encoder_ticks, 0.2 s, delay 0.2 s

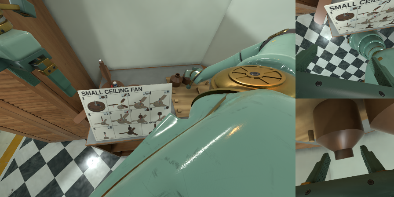R joints 77 100 -124 103 9 -58 -31, 287 -708 894, 44 -71 -55, 85 53 0, 64. L joints 121 12 -89 92 154 -116 58, 404 -4 1208, 0 0 -100, -89 -46 0, 110. Torso joints 367. Base. Head -46 54. Camera 107 -52 1393, 40 -42 -81, -72 -70 0
2919,3183,632,3215,2145,1386,1696,64,3423,2180,1034,3097,3799,723,2706,110,367,0,0,2048,1526,2668

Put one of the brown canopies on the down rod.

2918,3181,631,3213,2143,1385,1701,24,3423,2178,1034,3095,3799,722,2706,110,367,0,0,2048,1527,2667
